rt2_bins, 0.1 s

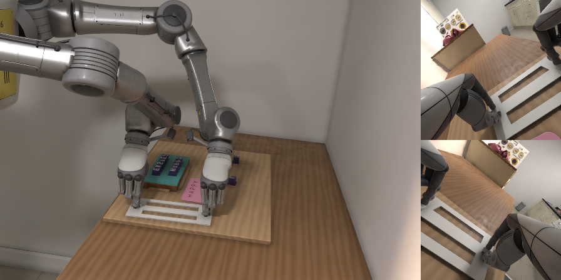R 477 96 874, 0 0 -100, 19 -98 0, 2, tips 16 34 134, 18 57 136, 7 47 72, -11 45 63. L 660 131 873, 0 -1 -100, -19 98 0, 2, tips 16 -34 134, 18 -58 135, 7 -47 70, -11 -45 62. Base. Camera 901 -885 1431, -22 92 -33, 96 27 9

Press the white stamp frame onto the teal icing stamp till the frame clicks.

0 128 128 130 128 128 128 255 128 128 128 128 128 128 128 128 127 128 128 128 128 128 130 128 128 128 255 128 128 128 128 128 128 128 127 127 128 128 128 128 128 128
